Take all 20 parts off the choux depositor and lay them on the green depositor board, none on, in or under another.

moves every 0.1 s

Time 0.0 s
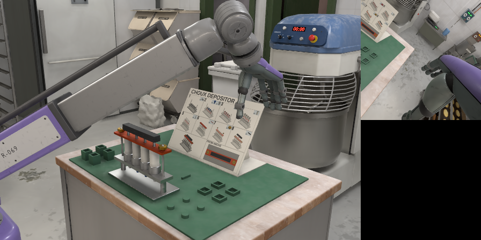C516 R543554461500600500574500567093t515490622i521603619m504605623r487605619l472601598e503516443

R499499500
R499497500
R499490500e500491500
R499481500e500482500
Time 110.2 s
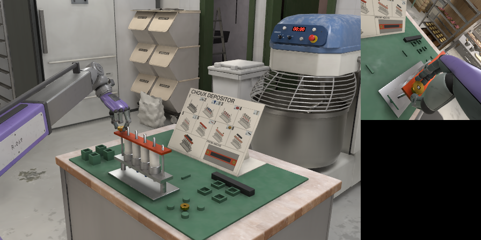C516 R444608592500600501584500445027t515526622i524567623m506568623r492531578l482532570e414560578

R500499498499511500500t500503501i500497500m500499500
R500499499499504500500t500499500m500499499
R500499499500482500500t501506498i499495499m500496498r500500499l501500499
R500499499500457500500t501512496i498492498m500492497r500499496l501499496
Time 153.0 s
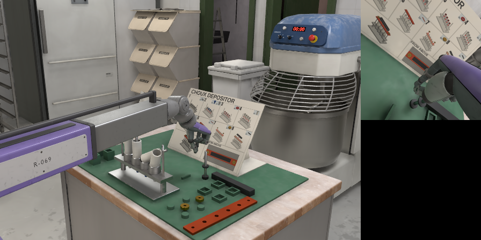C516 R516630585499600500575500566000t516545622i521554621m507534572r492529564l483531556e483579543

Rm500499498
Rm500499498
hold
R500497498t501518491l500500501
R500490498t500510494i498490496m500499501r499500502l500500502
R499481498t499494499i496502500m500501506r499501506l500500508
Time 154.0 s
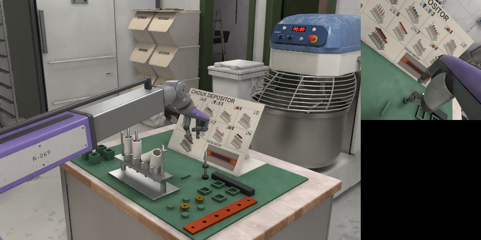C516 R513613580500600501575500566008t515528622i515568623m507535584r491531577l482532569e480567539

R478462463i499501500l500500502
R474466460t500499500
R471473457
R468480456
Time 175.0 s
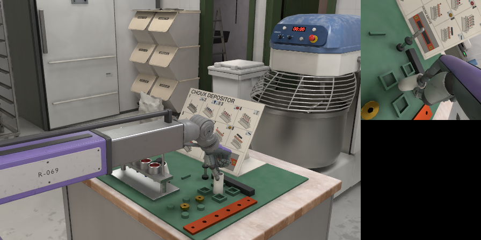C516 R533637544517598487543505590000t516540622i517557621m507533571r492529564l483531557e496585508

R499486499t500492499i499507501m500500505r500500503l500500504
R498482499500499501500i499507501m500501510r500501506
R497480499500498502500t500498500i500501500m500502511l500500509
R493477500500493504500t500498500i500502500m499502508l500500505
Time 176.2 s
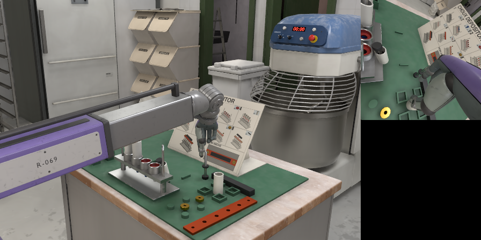C516 R516615548497599490497510599017t515522622i515573623m506536586r491531578l482531570e503565509

R471495510500483511500i500499500
R470499512500483510500
R469501512500483510500
R469501512500483510500
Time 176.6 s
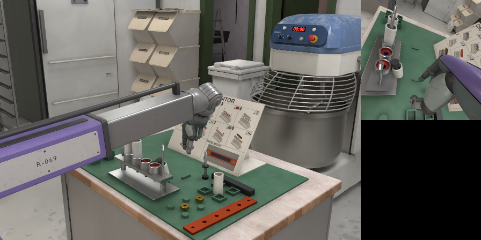C516 R504615553487598488473508596017t515522622i515572623m506536586r491532578l482532570e503566516

R478500508500488508500
R489500504500494504500
hold
hold
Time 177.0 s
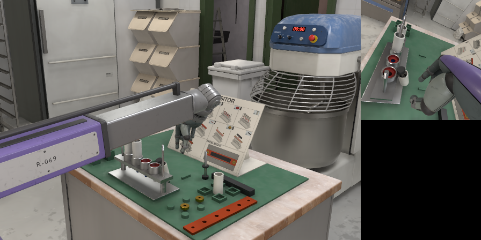C516 R500615555483598487464507593017t515522622i515572623m506536586r491532578l482532570e503567520

hold
R492499500503500496500
R483501503507499492500
R474503505510497489500
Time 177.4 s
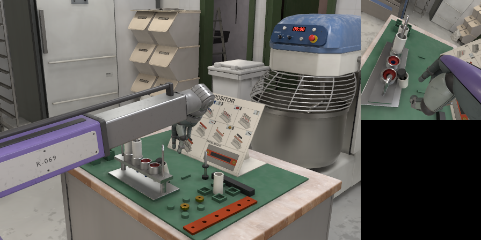C516 R496616556490599492464504593017t515522622i515572623m506536586r491532578l482532570e498567519

R472505506510495490500
R472508506508492493500
R475511506506489496500
R478513505505486499500
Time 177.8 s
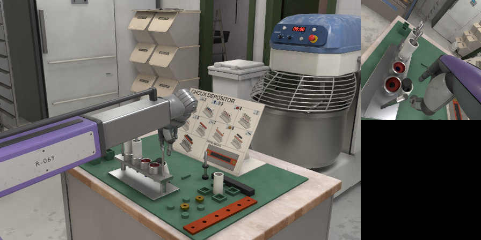C516 R486620560499600501453498588017t515522622i515572623m506536586r491532578l482532570e486571518

R480514505504486501500
R487514503502488502500
R493514501502490501500
R498512500
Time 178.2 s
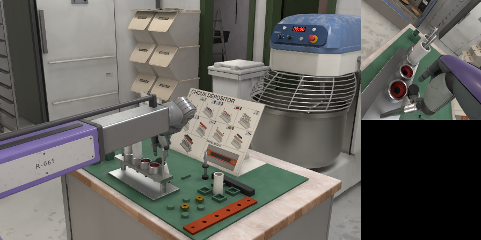C516 R481626561498600505440495580017t515522622i515572623m506536586r491532578l482532570e485577521

R499510499
R500508499
R500507499
R500504499
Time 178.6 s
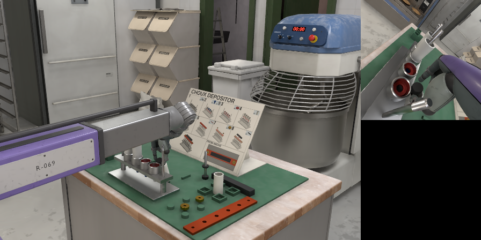C516 R481630562497600505439495579017t515522622i515572623m506536586r491532578l482532570e485580521

hold
hold
R500499498500499500500t500503501i500495500
Rt500504500i500494499
Rt500505500i500494499
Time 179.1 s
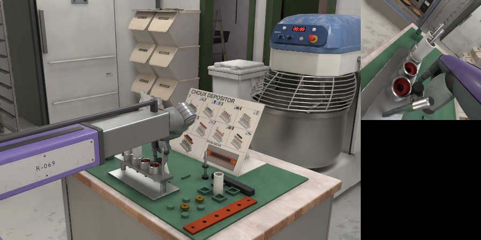C516 R481630562497600505439495579013t515525622i515568623m506536586r491532578l482532570e486581521

Rt500505500i500496500
Rt500504500i500500501
Rt500502499i500502500
Rt501505498i501496499m500499498r500499498l501500499
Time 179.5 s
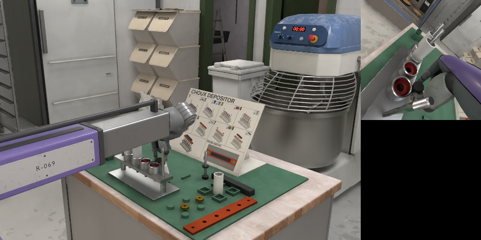C516 R481630562497600505439495579009t515528622i515568623m506536586r491532578l482532570e486581521

Rt501509497i502490498m500498496r500499496l501499496
Ri501490498m500498496l502499496
Rt501510497i501490498m501498496r500499496l502499496
Rm501498496r500499496l502500496
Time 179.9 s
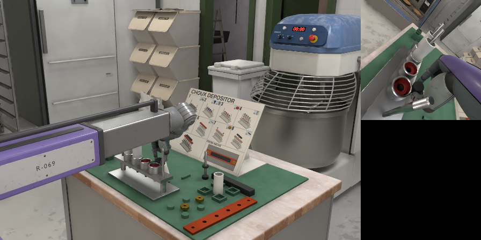C516 R481630562497600505439495579006t515529621i516565622m506534582r492531574l483531566e486581521

Rm500499496r500499496l501499496
Rm500499496r500499496l501499496
Rm500499496r500499496l501500497
Rm500499496r500499496
Rm500499496r500499496l500501498
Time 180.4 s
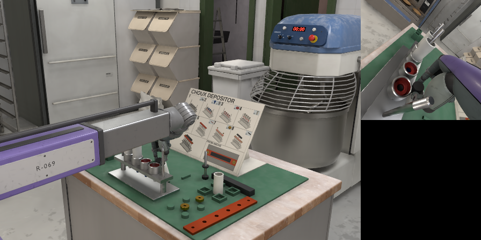C516 R481630562497600505439495579004t515529621i516566622m507532575r492529568l484530559e486581521

hold
Rm500500497r500500496l500501498
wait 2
R501497500500504502500m500501497r500500497
R502495501500508505500
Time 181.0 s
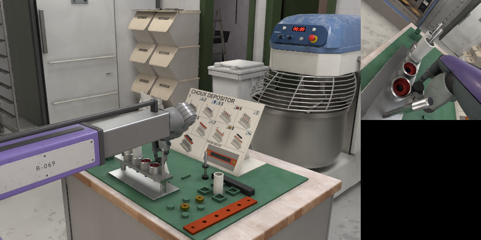C516 R482630562496600505441494581005t515529621i516566622m507533571r492529565l483531557e486581521

R505495502499512507500
R507496502498515508500
R507496503498516508500
R507495503498516508500
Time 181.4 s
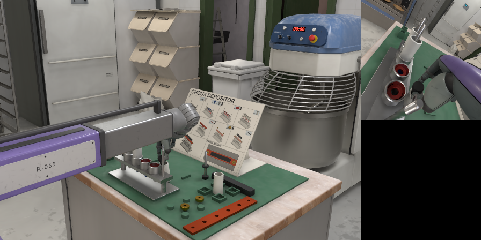C516 R484628563486599504459490591005t515529621i516566622m507533570r492529564l483531556e488581520

R507496503498517508500
R507496503498517508500
R506496503499515506500
R506496504499513505500
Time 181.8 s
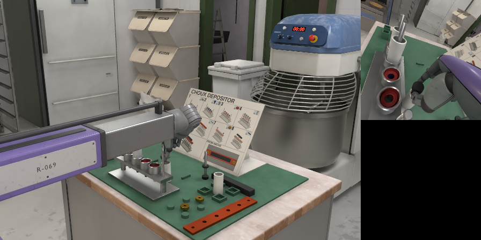C516 R486627565477597506481490598005t515529621i516566622m507533570r492529564l483531556e489582518

R505498504500510503500
R505499505500507502500
R504499506500505501500
R505498507500505501500
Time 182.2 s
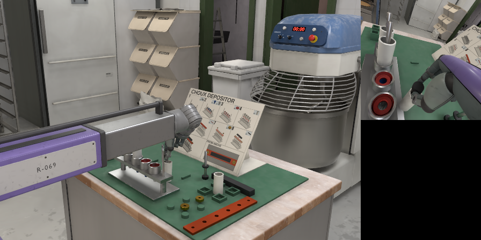C516 R488627568474596507491490599005t515529621i516566622m507533570r492529564l483531556e489582519

R505498506500505501500
R505499506500505501500
R504499506499505502500
R504499506499504502500
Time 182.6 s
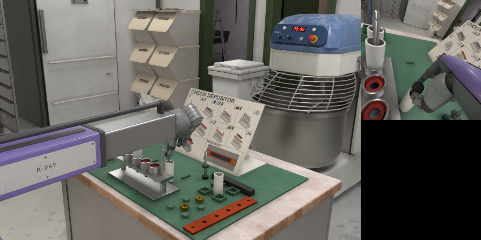C516 R490627571473596508498491600005t515529621i516566622m507533570r492529564l483531556e490582521

R503499503499503501500
hold
hold
hold
R500498502t501511497i502487497
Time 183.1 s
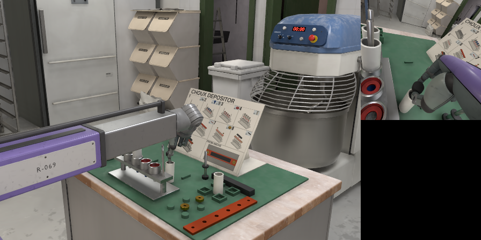C516 R491627572472596508500492600005t515529621i516566622m507533570r492529564l483531556e491582522

R500497506t501512497
R500497508
R501497507
R500497501i501487497
